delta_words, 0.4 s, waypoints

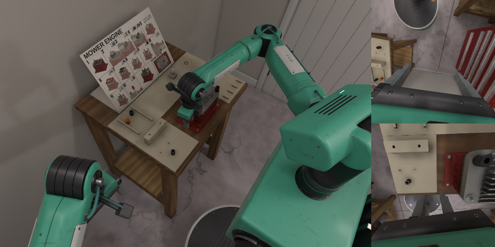R 47 843 571, 1 100 0, 45 0 90, 31. L -174 642 169, 0 100 0, -58 0 -82, 110. Base. Camera 971, 4 83 55, 100 -4 0

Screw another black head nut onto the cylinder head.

R left 43 down 51 near 57 ccw 41 tipleft 1 L right 0 tipaway 0 B500500500
